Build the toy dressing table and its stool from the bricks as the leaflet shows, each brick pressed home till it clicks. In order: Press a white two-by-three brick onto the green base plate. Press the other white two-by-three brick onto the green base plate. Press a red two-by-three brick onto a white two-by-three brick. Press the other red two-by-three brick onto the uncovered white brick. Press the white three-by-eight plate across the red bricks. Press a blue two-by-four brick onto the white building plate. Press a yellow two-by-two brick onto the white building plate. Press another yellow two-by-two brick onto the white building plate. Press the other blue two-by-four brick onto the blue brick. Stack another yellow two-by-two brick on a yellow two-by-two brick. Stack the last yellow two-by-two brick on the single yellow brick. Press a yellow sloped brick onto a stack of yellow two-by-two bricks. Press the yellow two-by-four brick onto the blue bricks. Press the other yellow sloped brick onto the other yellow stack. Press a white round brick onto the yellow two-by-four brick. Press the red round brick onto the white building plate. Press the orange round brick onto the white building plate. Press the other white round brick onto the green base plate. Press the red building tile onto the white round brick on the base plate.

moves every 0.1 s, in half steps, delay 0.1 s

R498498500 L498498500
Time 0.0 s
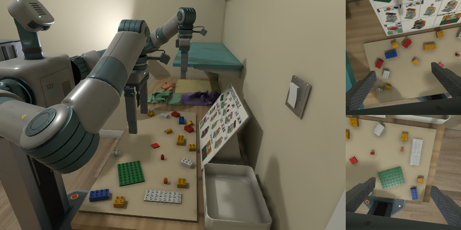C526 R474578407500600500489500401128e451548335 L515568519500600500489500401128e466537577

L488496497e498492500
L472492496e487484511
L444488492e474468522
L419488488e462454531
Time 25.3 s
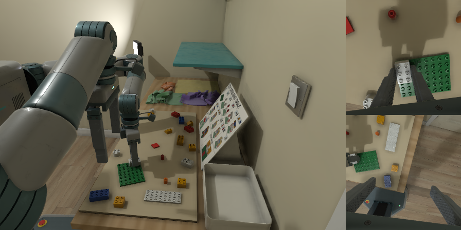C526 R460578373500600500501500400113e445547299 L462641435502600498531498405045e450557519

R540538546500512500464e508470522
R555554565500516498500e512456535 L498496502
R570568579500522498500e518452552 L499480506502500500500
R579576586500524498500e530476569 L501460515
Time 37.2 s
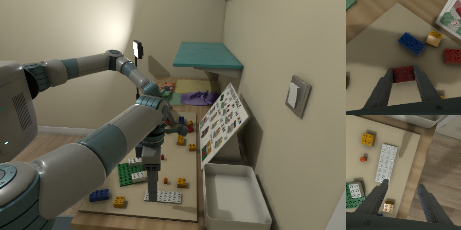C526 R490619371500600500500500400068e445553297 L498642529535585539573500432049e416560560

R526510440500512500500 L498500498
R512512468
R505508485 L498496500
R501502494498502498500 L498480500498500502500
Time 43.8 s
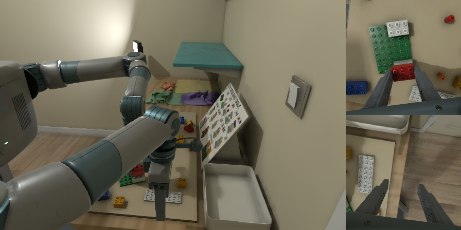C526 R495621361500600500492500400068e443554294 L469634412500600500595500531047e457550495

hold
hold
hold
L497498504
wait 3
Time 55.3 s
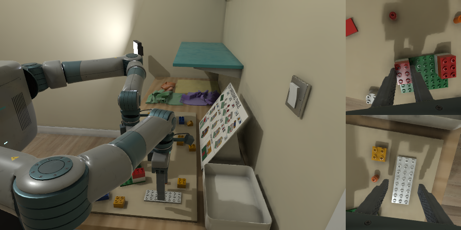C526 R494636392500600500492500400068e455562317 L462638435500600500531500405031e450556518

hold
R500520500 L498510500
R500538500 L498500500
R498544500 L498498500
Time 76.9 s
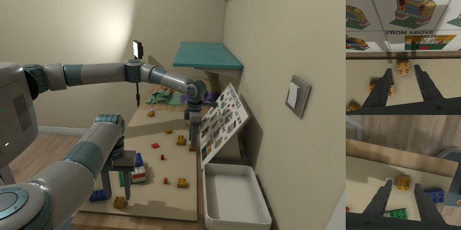C526 R457636384500600500400500502052e447562300 L525636466500600500505500400051e453562511

hold
R498516502
R498532502
R498538502
R498530500e501518504
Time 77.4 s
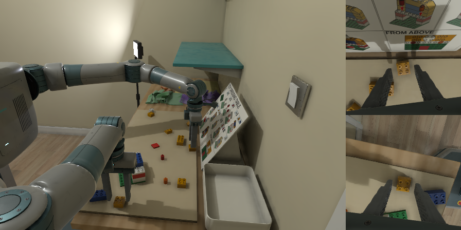C526 R457640384500600500400500502052e447565300 L525636466500600500505500400051e453562511

R498518500e501508504
R498508500500502500460
R498502502500502500460
R498500502500500500460
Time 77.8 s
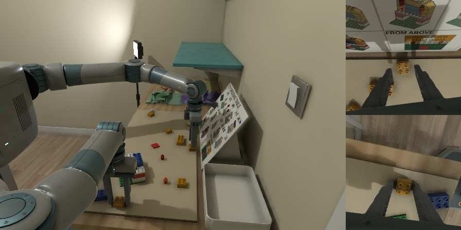C526 R457643384500600500400500503032e447565300 L525636466500600500505500400051e453561511

R498498500500500500490
R498498500500500500490
R498498500500500500490
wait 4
R501480506500498500500
R505460515500494500500
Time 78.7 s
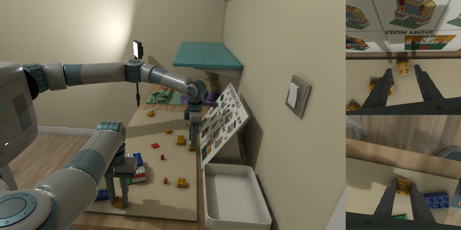C526 R457642384500600500400500502030e447565301 L525636466500600500505500400051e453562511

R518434536500488498500
R529418559500480498500
R543410582500472500500
R550412599500464500500
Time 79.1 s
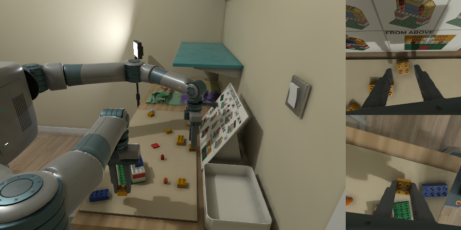C526 R461633390500600500400500495030e449561305 L525636466500600500505500400051e453561511

R553440608500462500500
R551470604500464498500e535482604
R538504579500472498500
R525520550500482498500
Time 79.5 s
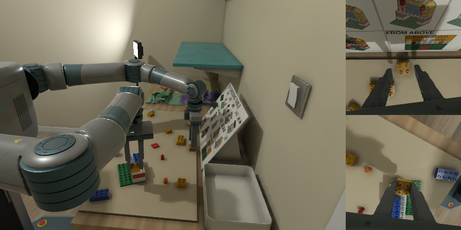C526 R469624407499600500403499474030e456554322 L525636466500600500505500400051e453562511

R512520523
hold
hold
hold
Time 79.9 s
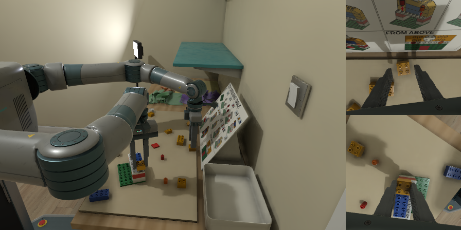C526 R472626412500600500405500469030e458555328 L525636466500600500505500400051e453561511

R498500500
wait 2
R495502503
R493506507
R492510509
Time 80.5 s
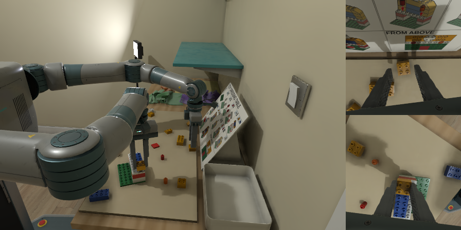C526 R472627412500600500405500469030e458556329 L525636466500600500505500400051e453561511

R495510507
R495510503
R498512500
R498514500
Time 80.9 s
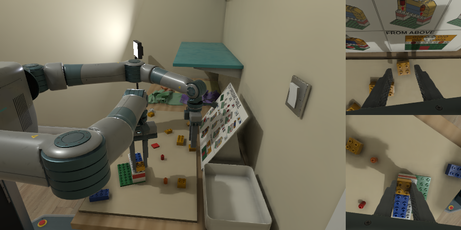C526 R471629413500600500405500469030e458557330 L525636466500600500505500400051e453562511

R498516500
R498522500
R498526500
hold
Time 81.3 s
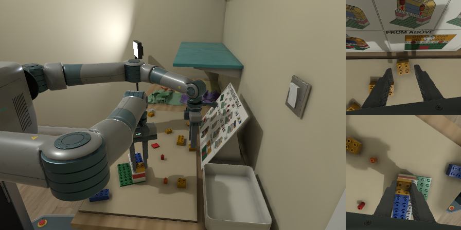C526 R471630413500600500405500469030e458558330 L525636466500600500505500400051e453562511

hold
hold
R498512500 L500516500
R498502500 L500532498
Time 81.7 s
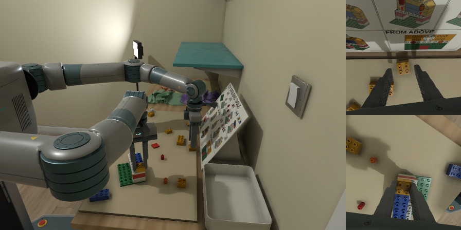C526 R471630413500600500405500469030e458558330 L525636466500600500505500400051e453562511

R498500500 L498538498
R498498500500500500515 L498530500
R498500500500500500513 L498516500
hold
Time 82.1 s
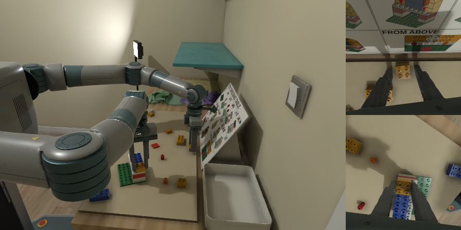C526 R471630413500600500405500469045e458558330 L525642466500600500505500400051e453565511

L496500499
L496498499500500498460
L496498499500500500460
L498498500500500500460
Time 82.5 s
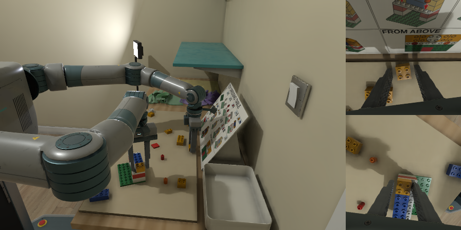C526 R471630414500600500405500469043e458558330 L525643466500600500505500400051e453565511

hold
hold
hold
L496498499500500500470
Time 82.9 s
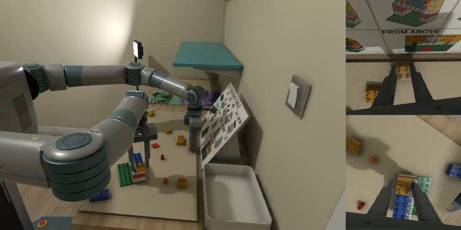C526 R471630413500600500405500469043e458558330 L525643466500600500505500400030e453565511

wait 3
R498478500 L491478494500494500500
R494458497500496500500 L480460490502484500500
R482440488500480500500 L457440480500466498500
R466438477500462500500 L436432471500448500500e486456530
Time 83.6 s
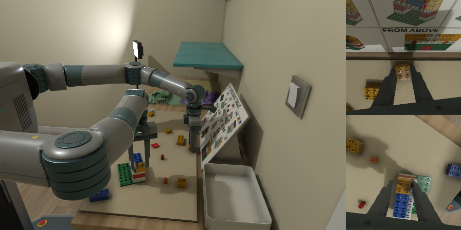C526 R471627413500600500405500468043e458555329 L524639465500600500510500401030e452562513

R453448469500444500500 L417436466500434500500
R446462465500434500509 L410444462500426502500
R444478461500430500500 L406454460500424502500
R442490460500428500500e487494461 L406460460500422502500
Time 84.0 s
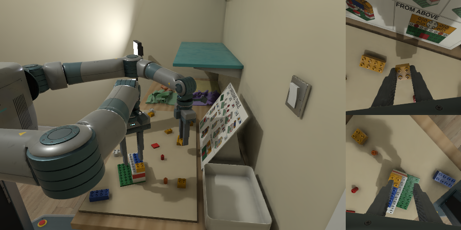C526 R465619409500600500417500445052e457552325 L513630460501600500540500409030e450556518

R442502460500428500500e487502461 L406464460500422502500
R440514460500428500500 L406466460500422502500
R440528460500428502500 L406470460500422502500
R442538460500428502500 L406472460500422502500
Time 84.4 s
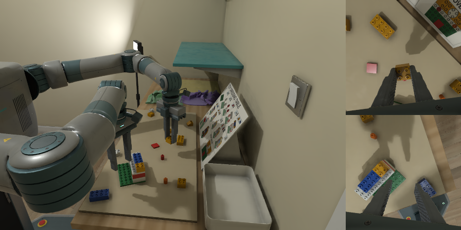C526 R456619403501600500446501416052e454552318 L498624453501600501576500435030e448551522

R442544460498428502500 L406474460500422502500
R442548462498428500500 L406476460500422502500
R440552462500428500500 L406482460498422502500
R444554463500430500500 L406490460498424502500e502482490
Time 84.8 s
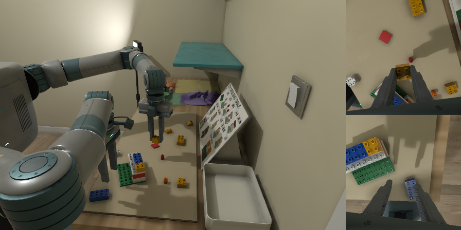C526 R445627396500600500490500400052e452559311 L481620446501600501598500479030e446547523

R455552469500446502500 L408508460500424502500e504486489
R469544480500462500500 L415526463500430502500
R481530490 L434540473500446502500
L459542482500466502500
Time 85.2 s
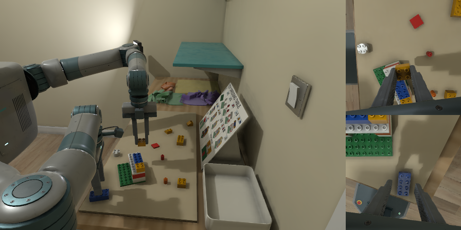C526 R439634391500600501518501402052e451564307 L468621440500600501599500516030e447545521

L477530492
L491516496500492500500
hold
hold
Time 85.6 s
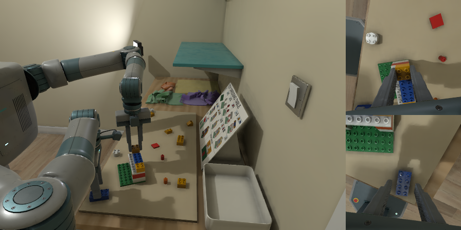C526 R438636391500600501522501402052e450566307 L463627438500600500595500531030e448548520

hold
hold
L501502496
L503506493
L504510491
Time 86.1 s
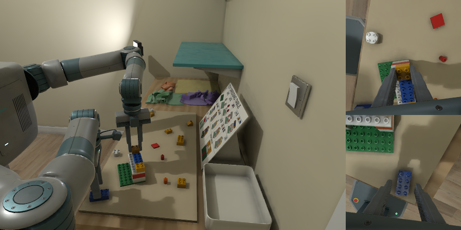C526 R438636391500600501522501402052e450566307 L463627437500600500595500532030e448548520

L503510493
L501510496
L498510498
L498514500
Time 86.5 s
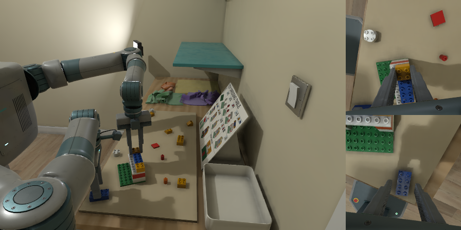C526 R438636391500600501522501402052e450566307 L464629436499600500595500532030e449549518

L498516500
L498520500
L498524500
L498522500
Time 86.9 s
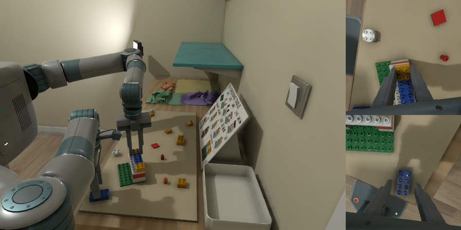C526 R438636391500600501522501402052e450566307 L464630436500600500595500532030e449550518

hold
hold
hold
R500518500 L498510500
R500538500 L498500500
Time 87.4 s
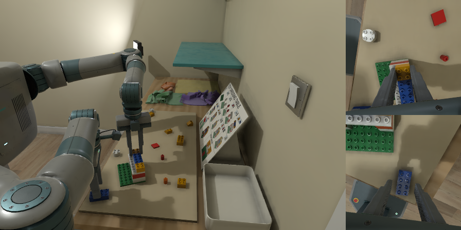C526 R438637391500600501522501402052e450566307 L464630436500600500595500532030e449550518

R500544500 L498498500
R500536500e499518504 L498498500500500500515
R498520500e499508504 L496498499500500500513
hold
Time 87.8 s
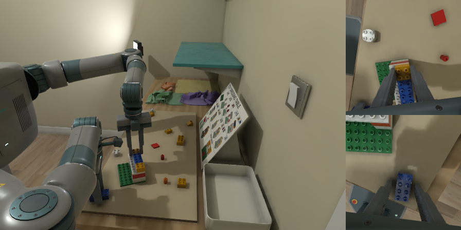C526 R438644391500600500522500402052e450570307 L464630436500600500595500532043e449550518

R496500499500500500500
R496500499500500500460 L498498500
R498500500500500500460
R498500500500500500462
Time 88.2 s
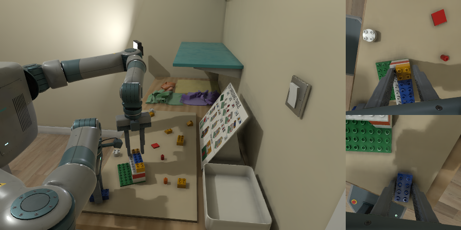C526 R438644391500600500522500402031e450570307 L464630436500600500595500532043e449550518

hold
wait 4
R505480507500506500500 L498478502
R511460514500518500500 L498456510
R525438531500536500500 L500438543500494500500
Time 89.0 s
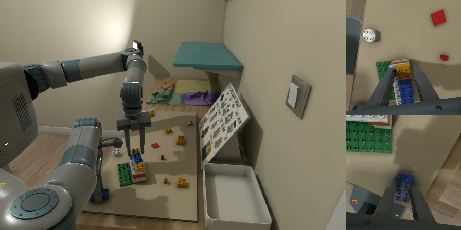C526 R439642391500600500519500402031e451569308 L464628436500600500595500532043e449549519

R536428546500554500500 L501436582500490500500e455466573
R544426555500566500500 L503454621500484500500e435478606
R549428560500574500500 L505476645500480500508e419492623
R551432561500576500500 L504496660500478500500
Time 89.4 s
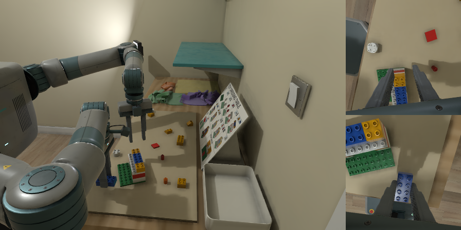C526 R445632398500600500490500400031e453563313 L464620450500600500593500537043e443544528

R551438561500576500500 L503506664500478500500
R551444561500576500500 L503510664500478500500
R551454561500576498500 L503514664502478500500
R552470559500576498500 L503514664502478500500e397524590
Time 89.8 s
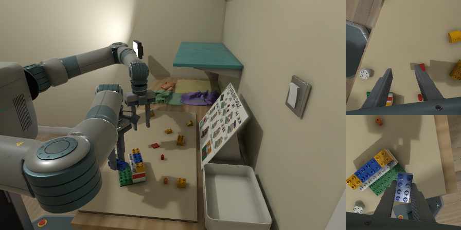C526 R453622408499600500449499414031e456556323 L465621477500600499587501549051e427547549

R552486559500576498500 L503518664502478500500e399522578
R552500559500576498500 L504518662502478500500e399522572
R550510556500572498500 L504522662502478500500e407526560
R542518547500562498500 L504524662502478500500e411526552
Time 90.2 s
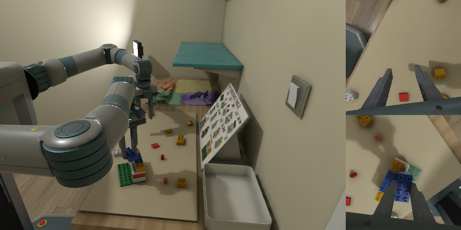C526 R462619419500600499417499444031e459554333 L466624504500600499581501559051e409551564

R532522537502548498500 L504526662502480498500e421524542
R519516520502530498500 L504526662502480498500
R508508510 L502528657502480498500
L502532649502480500500
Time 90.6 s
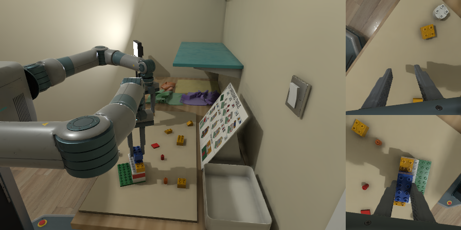C526 R468623425500600500405500468031e460555340 L467629534500600499572501569051e391556573

L503534635502482500500
L502532604502486498500
L501528569502490498500
L499518536
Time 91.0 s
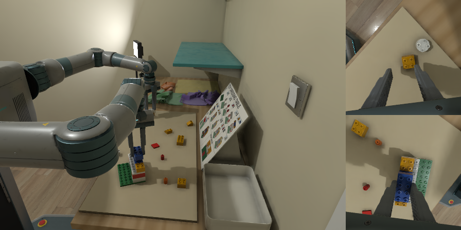C526 R468623425500600500405500469031e460555340 L467634552499600499566501575051e386559575

hold
hold
L500498500
hold
hold
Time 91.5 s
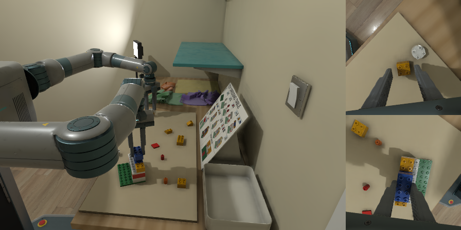C526 R468623425500600500405500468031e460555340 L467636555500600500565500576051e385560575

hold
hold
R499498496 L499496496
hold
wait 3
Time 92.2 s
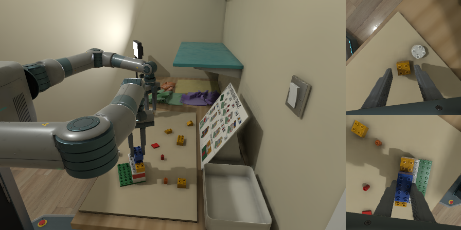C526 R468623425500600500405500468031e460555340 L468636555500600500565500576051e385559575

R496502499
R494506501
R494510501
R496510499
R496510497
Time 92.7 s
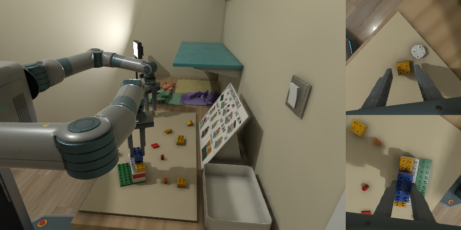C526 R467624425500600500405500468031e460556340 L468636555500600500565500576051e385559575

R498510498
R498512498
R498514498
R498518498
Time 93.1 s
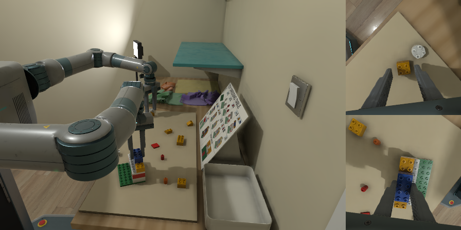C526 R467626425500600500405500468031e460557340 L467636555500600500565500576051e385559575

R498522498
R498526498
R498530498
hold
